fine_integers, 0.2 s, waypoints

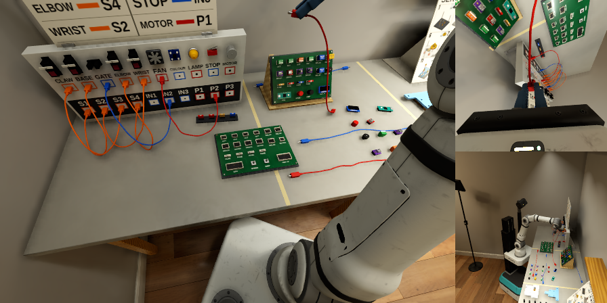R 523 197 329, -11 66 -75, -99 -16 0, 12. Base. Head 21 56. Camera -10 175 498, 52 20 -83, 36 -93 0
52272,19656,32883,-19599,16665,7480,1188,0,0,0,3650,9759

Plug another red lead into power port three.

50741,23636,29009,-19509,17513,6778,0,16,9,2,3640,9759
